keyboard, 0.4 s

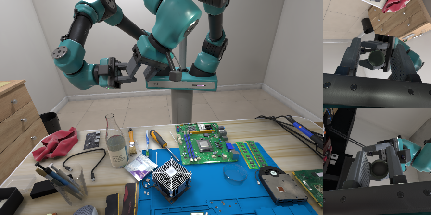R -107 164 539, 98 -6 -18, 5 -83 56, 30. L -74 151 493, -62 75 23, -72 -42 -56, 50. Camera 1205, -2 49 87, 100 5 0

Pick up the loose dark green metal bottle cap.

R> x30 L> a15 f2 w9
